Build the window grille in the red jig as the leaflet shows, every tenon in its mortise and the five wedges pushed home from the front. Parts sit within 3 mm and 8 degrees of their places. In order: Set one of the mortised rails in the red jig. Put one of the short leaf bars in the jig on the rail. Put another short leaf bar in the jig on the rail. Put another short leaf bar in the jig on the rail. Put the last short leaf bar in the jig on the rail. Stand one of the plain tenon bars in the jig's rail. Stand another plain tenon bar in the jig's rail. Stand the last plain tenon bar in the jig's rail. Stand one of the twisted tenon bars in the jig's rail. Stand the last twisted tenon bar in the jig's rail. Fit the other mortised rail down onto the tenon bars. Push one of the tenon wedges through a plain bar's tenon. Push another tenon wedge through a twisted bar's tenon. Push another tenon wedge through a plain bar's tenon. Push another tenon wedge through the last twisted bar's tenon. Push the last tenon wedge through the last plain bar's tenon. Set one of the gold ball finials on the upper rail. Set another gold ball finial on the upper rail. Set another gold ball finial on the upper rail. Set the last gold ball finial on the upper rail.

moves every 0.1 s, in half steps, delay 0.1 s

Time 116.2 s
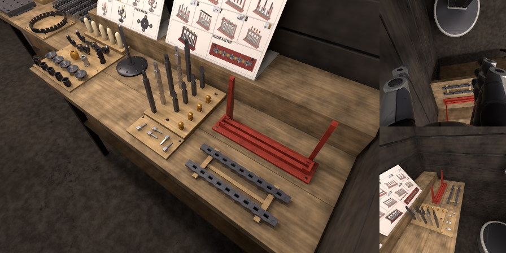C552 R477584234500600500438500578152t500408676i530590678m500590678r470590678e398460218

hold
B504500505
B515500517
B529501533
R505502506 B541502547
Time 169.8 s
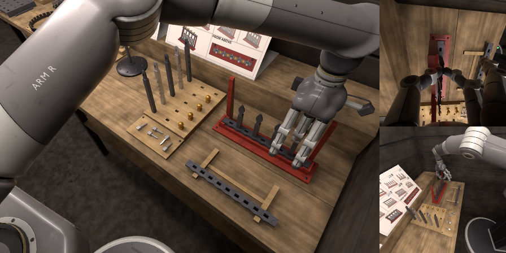C552 R568631343495600494437492422000t500488675i530594677m500510677r470596676e477537336

R501508502e502514506
R500510500498500501500e501516504
R500510503
R501510502
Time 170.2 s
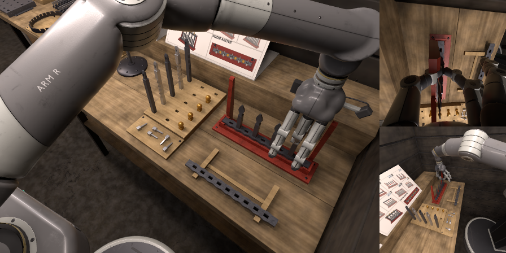C552 R568634343494600493437491422000t500488675i530594677m500510677r470596676e477540337

R500506500
R500498500
hold
hold
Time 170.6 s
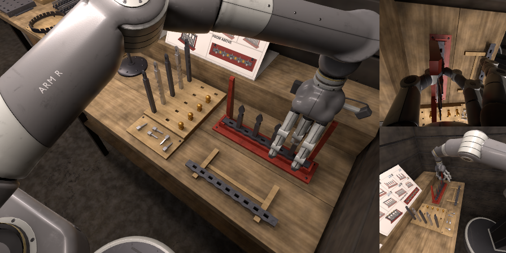C552 R569634343494600493437491423000t500488675i530594677m500510677r470596676e477540337

hold
R498500501
hold
Rt500517492m500471485r500499501
Rt500507497m500488495r500499500
R500498500t500499500m500501500r500500499
R500496500t500498500m500502500r500501500
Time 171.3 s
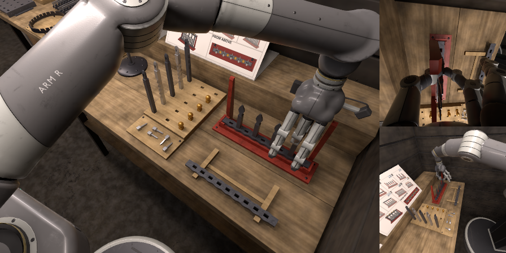C552 R568634343494600493437491423000t500487675i530594677m500511678r470595676e477540337

R500494500t500497500m500503500r500501500
R500484500t500496500m500503500
R498470501t500494500i500514493m500505500r500512493
R499448498i500517491r500518489
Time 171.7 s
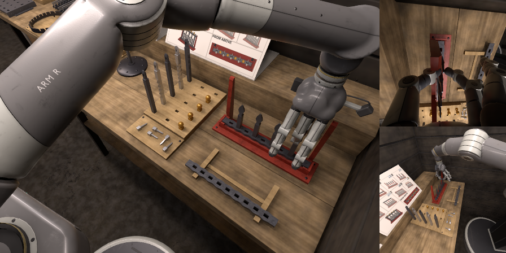C552 R568631343494600493437491423007t500484675i530595677m500514678r470596676e477539336

R498426497i500517490r500520488
R494408502500498500500i500514490r500518488
R482404509499492498500t500496500i500513490m500504500r500512491
R454424523498482497500t500495500i500511491m500505500r500507494
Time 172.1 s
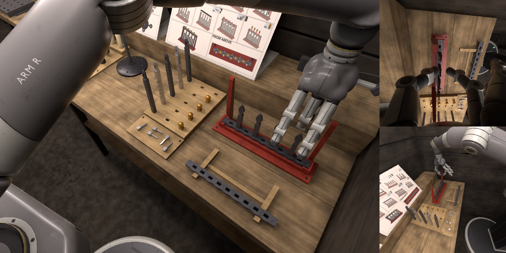C552 R567614343495600493438492422015t500480675i530615665m500518678r470620661e475531335

R427452533496472495500i500508494
R413476541496466495500r500505496
R409490545496464495500r500503497
R410496544495464494500r500504496
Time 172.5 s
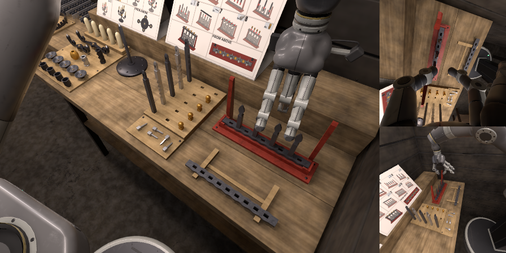C552 R552605351501600491457493410024t500475675i530625657m500523678r470622659e458519337

R409496545495462494500
R410494544498462494500e408468502
R415492543498464494500
R415494543500464493500
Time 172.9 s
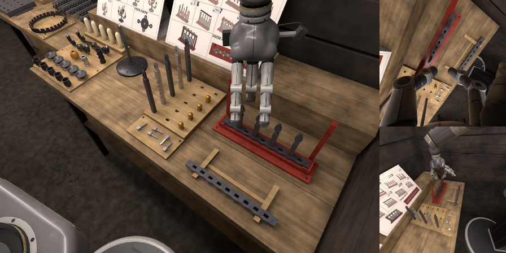C552 R532604360509599491484493402025t500475675i530625657m500523678r470625657e437510339

R410496544500464493500
R409494542500464493500
R410492541501464494500
R410494541501464494500
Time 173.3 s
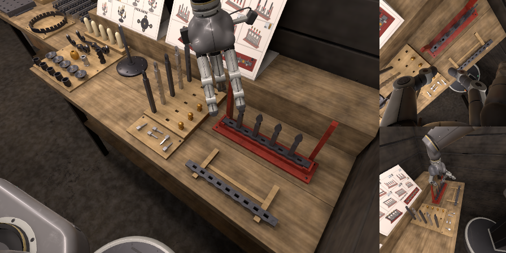C552 R515603369517598494508493401025t500475675i530625657m500523678r470625657e418503334

R408496541501464494500
R409496542504464495500
R410494544504464495500
R413494541504464495500
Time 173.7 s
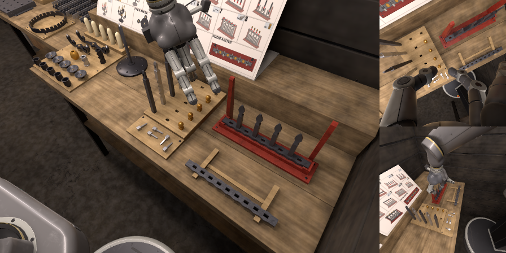C552 R492601379522597503538494408025t500475675i530625657m500523678r470625657e404496325

R415494543504464495500
R413494541504464495500
R413496541506464495500
R419502539505466496500
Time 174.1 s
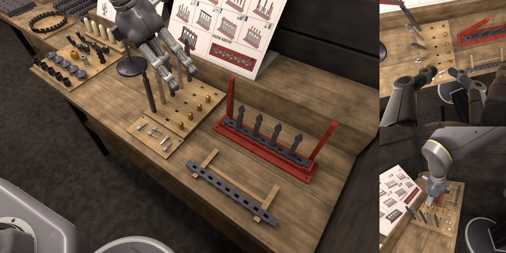C552 R473600389525596512562494422025t500475675i530625657m500523678r470625656e395491317

R428508535505470496500
R451522525504478499500
R475534510503490500500
R494530502
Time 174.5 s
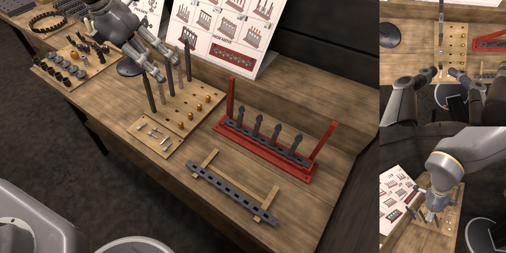C552 R459603396524595520576495435025t500475675i530625657m500523678r470625656e392490312

R500518500
hold
R500502497500498500500
R502500499
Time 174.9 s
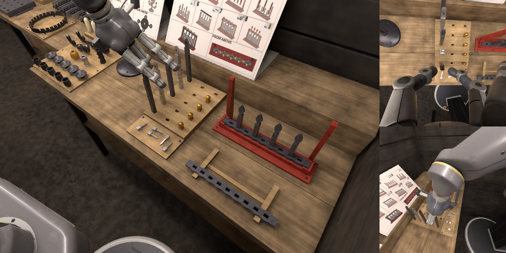C552 R459607396523595520576495436025t500475675i530625657m500523678r470625656e392491314

hold
R500500500
R499516496
R500534493
R501550494
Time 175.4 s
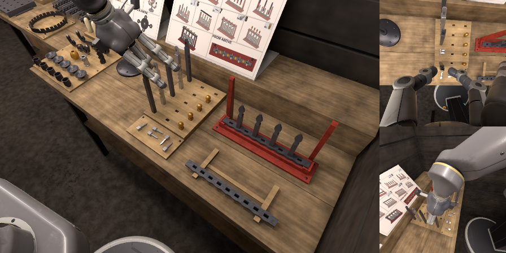C552 R459608395523595520577495436025t500475675i530625657m500523678r470625656e392491314

R502558499
R501550502
R502532499t500502500m500497500
R500518497t500504500m500495500
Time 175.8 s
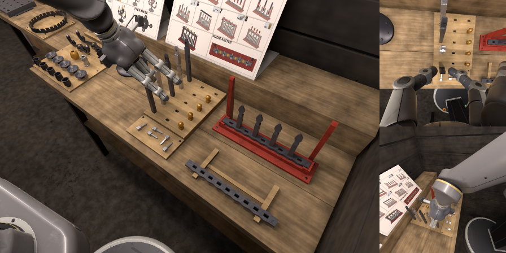C552 R459619395523595520577495436025t500475675i530625657m500523678r470625656e393495320

hold
R500502500t500504501m500495500
R500502500t500504501m500495500
R500502500t500504500m500495500
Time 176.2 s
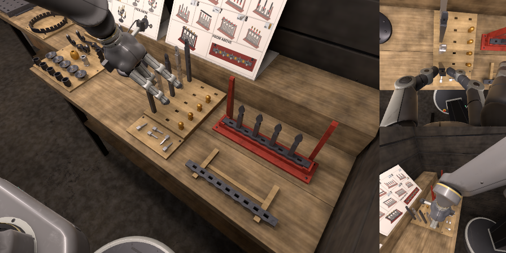C552 R459622395523595520577495436016t500478676i530625657m500518678r470625656e393495321

Rt500505500m500495500
Rt500504499m500495498r500499501
Rt500512495i500496503m500481491r500495505
R500498500t500520490i500493506m500469483r500493506
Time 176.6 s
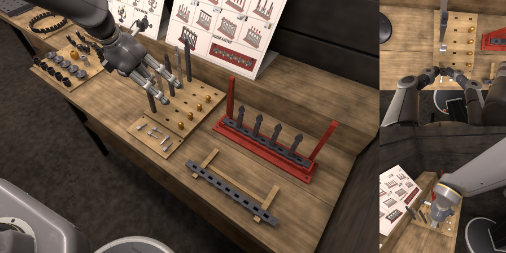C552 R459622395523595520577495436010t500481676i530625657m500515678r470625657e394495321

R502486499t500524488i500493506m500465480r500493506
R502466499i500492506m500465480r500492506
R499446498i500492506r500492506
R500434497i500492506r500492506
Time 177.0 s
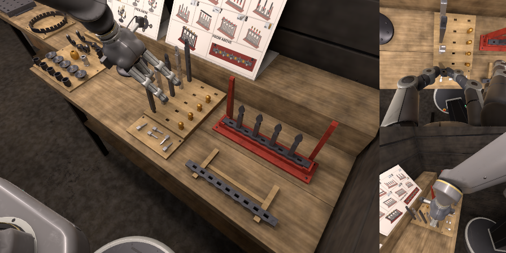C552 R459618395523595520577495436007t500483675i530616664m500514677r470616664e393494319

R511434489i500492505r500492505
R527442476i500492505r500492505
R551464458i500492505r500492505
R570486441i500492504r500492505
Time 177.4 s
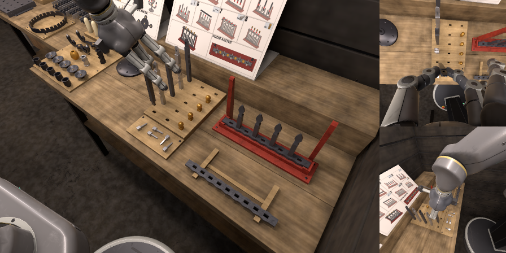C552 R463604391523595521577495436007t500483675i530606671m500514677r470606671e394488311

R584498433
R589500432
R592500439i500495502r500499500
R597502448
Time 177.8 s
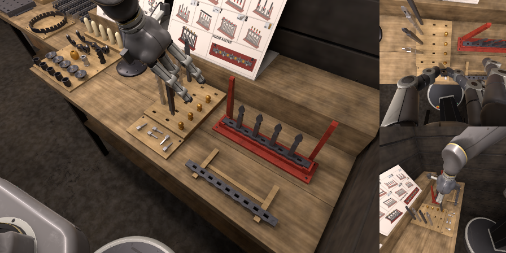C552 R482604377523595521577495436007t500483675i530599674m500514677r470600675e405483306

R601502458
R606500464r500497501
R608500473
R606500484
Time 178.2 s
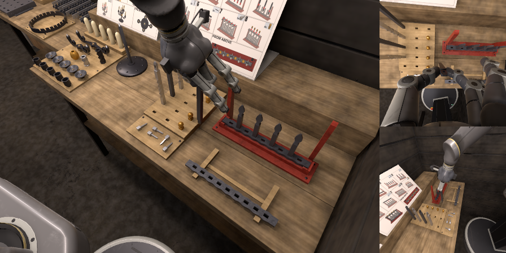C552 R505605368523595520577495436007t500483675i530595676m500514677r470598675e419482309

R595506512r500497501
R582510541
R554518544
R529524528
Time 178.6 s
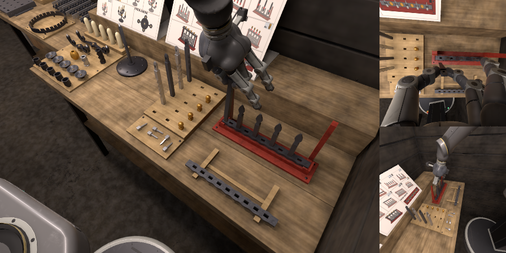C552 R524607372523595520577495436007t500483675i530595676m500514677r470595676e432489318

R509520508
R500512500
hold
R498500501
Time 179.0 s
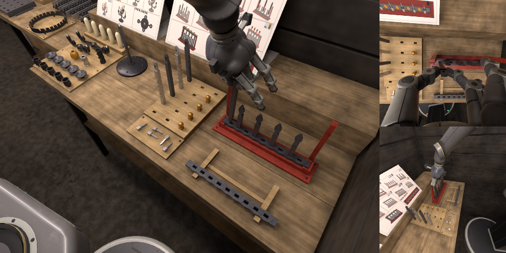C552 R527611374523595520577495436007t500483675i530595676m500514677r470594676e436493323

hold
hold
hold
R498500501
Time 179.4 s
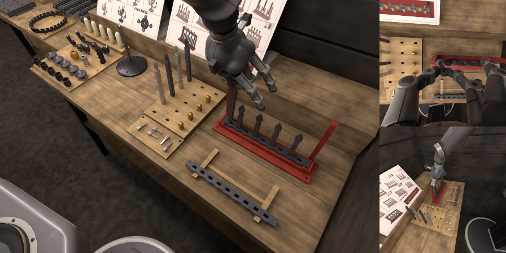C552 R527612375523595520577495436007t500483675i530595676m500514677r470594676e436493323

R498502504
R498506507
R498508504
R498508501
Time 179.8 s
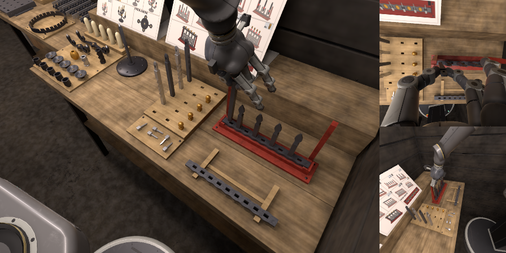C552 R526612376523595520577495436007t500483675i530595676m500514677r470594676e436494324

R500508500
R500508500
R500498500
R499498498
hold
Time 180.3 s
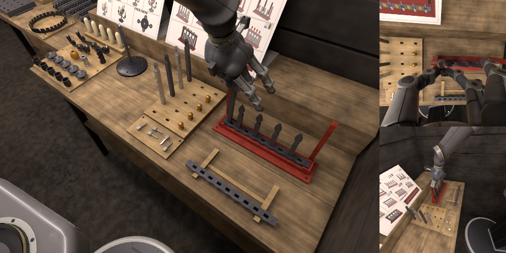C552 R526614376523595520577495436007t500483675i530595676m500514677r470594676e436495324

hold
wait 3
R499490498
R500484497
R502482499501500502500
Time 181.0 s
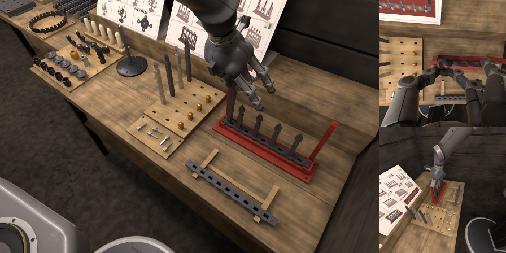C552 R526613376523595520577495436007t500483675i530595676m500514677r470594676e436494324

R500486500
R500492500
hold
hold
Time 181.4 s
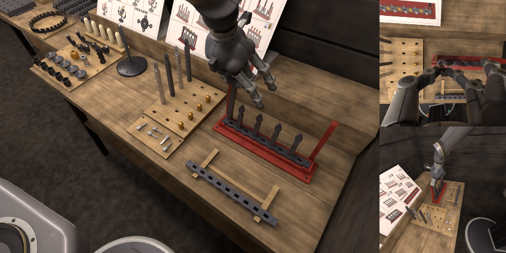C552 R526611376523595521577496436007t500483675i530595676m500514677r470594676e436493323

hold
R502500499
R502504499
R503508498
R503508498
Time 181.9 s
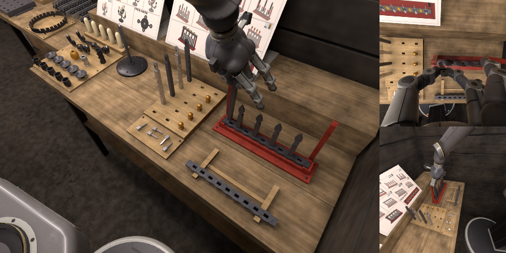C552 R527611375523595521577496436007t500483675i530595676m500514677r470594676e436494323

R502508499
R498508501
R498508501
R499508498
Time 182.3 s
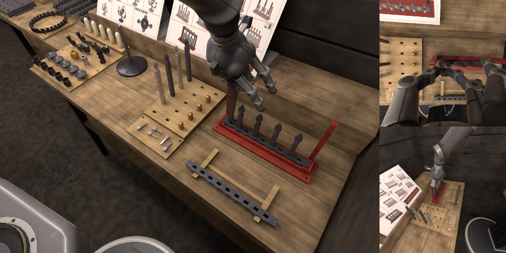C552 R527614375523595521577496436007t500483675i530595676m500514677r470594676e437495324

R499498498
hold
hold
hold
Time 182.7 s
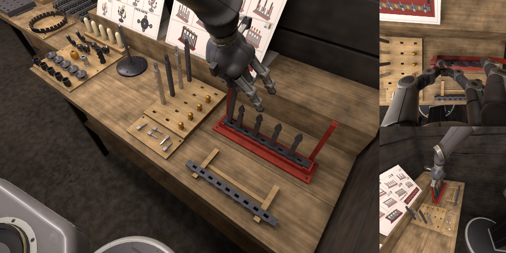C552 R527614375523595521577496436007t500483675i530595676m500514677r470594676e437495324

hold
hold
R502494499
R500492497
R499490498
